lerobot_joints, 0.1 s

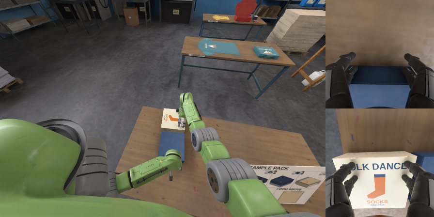R joints -22 45 4 35 149 101 -19, 609 19 80, 0 0 -100, -98 -18 0, 112, tips 18 -64 147, 18 63 146, -18 63 146, -18 -64 146. L joints -49 -50 62 74 26 -101 1, 264 16 28, 9 2 -100, -18 98 0, 112, tips 18 64 147, 18 -64 147, -18 -64 147, -18 64 146. Torso joints 833. Base. Camera 103 23 852, 59 18 -79, 30 -96 0
{"right_j1.pos": -22.2, "right_j2.pos": 45.4, "right_j3.pos": 4.0, "right_j4.pos": 34.8, "right_j5.pos": 148.6, "right_j6.pos": 101.4, "right_j7.pos": -19.4, "right_grip.pos": 89, "right_thumb_x.pos": 18.4, "right_thumb_y.pos": -64.1, "right_thumb_z.pos": 146.6, "right_index_x.pos": 18.4, "right_index_y.pos": 63.5, "right_index_z.pos": 146.2, "right_middle_x.pos": -18.4, "right_middle_y.pos": 62.9, "right_middle_z.pos": 145.9, "right_ring_x.pos": -18.4, "right_ring_y.pos": -64.5, "right_ring_z.pos": 146.3, "left_j1.pos": -49.4, "left_j2.pos": -49.6, "left_j3.pos": 61.7, "left_j4.pos": 74.3, "left_j5.pos": 26.4, "left_j6.pos": -100.8, "left_j7.pos": 1.4, "left_grip.pos": 89, "left_thumb_x.pos": 18.3, "left_thumb_y.pos": 64.2, "left_thumb_z.pos": 146.5, "left_index_x.pos": 18.4, "left_index_y.pos": -63.8, "left_index_z.pos": 146.9, "left_middle_x.pos": -18.4, "left_middle_y.pos": -63.7, "left_middle_z.pos": 146.7, "left_ring_x.pos": -18.4, "left_ring_y.pos": 64.1, "left_ring_z.pos": 146.4, "t1.pos": 832.6, "forward.pos": 0.0, "left.pos": 0.0, "turn_left.pos": 0.0}

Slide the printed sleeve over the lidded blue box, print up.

{"right_j1.pos": -22.2, "right_j2.pos": 45.1, "right_j3.pos": 3.7, "right_j4.pos": 34.9, "right_j5.pos": 148.9, "right_j6.pos": 100.6, "right_j7.pos": -19.1, "right_grip.pos": 88, "right_thumb_x.pos": 18.4, "right_thumb_y.pos": -64.3, "right_thumb_z.pos": 146.7, "right_index_x.pos": 18.4, "right_index_y.pos": 63.5, "right_index_z.pos": 146.8, "right_middle_x.pos": -18.4, "right_middle_y.pos": 63.8, "right_middle_z.pos": 146.5, "right_ring_x.pos": -18.4, "right_ring_y.pos": -63.6, "right_ring_z.pos": 147.0, "left_j1.pos": -48.1, "left_j2.pos": -48.7, "left_j3.pos": 61.6, "left_j4.pos": 73.9, "left_j5.pos": 26.5, "left_j6.pos": -100.9, "left_j7.pos": 0.1, "left_grip.pos": 88, "left_thumb_x.pos": 19.0, "left_thumb_y.pos": 64.1, "left_thumb_z.pos": 146.7, "left_index_x.pos": 18.4, "left_index_y.pos": -63.7, "left_index_z.pos": 147.0, "left_middle_x.pos": -18.4, "left_middle_y.pos": -63.8, "left_middle_z.pos": 146.7, "left_ring_x.pos": -18.4, "left_ring_y.pos": 63.2, "left_ring_z.pos": 146.1, "t1.pos": 832.3, "forward.pos": 0.0, "left.pos": 0.0, "turn_left.pos": 0.0}
